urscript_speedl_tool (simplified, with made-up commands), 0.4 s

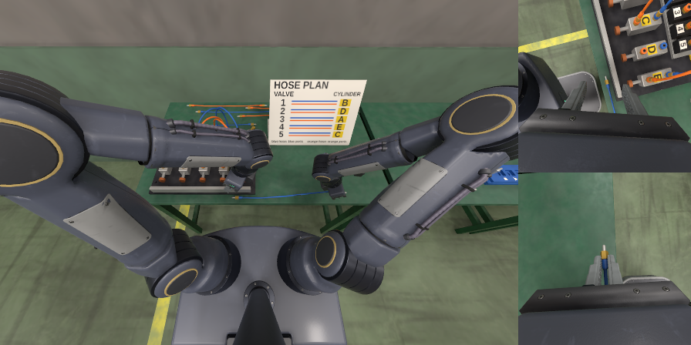R 324 640 283, 55 83 2, 4 0 -100, 10. L -92 514 265, -37 92 13, 33 0 94, 60. Base. Head 0 60. Camera 715, 0 87 50, 100 0 0

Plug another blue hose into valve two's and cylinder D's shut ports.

right: speedl(in_tool([0.094, 0.019, -0.023, -0.03, -0.70, 0.05]), a=5)
right: rq_move(254)
left: speedl(in_tool([-0.245, 0.093, 0.012, 0.21, 0.43, -0.38]), a=5)
left: rq_move(116)
set_base([0.000, 0.000, 0.000])
set_head([0.00, 0.00])
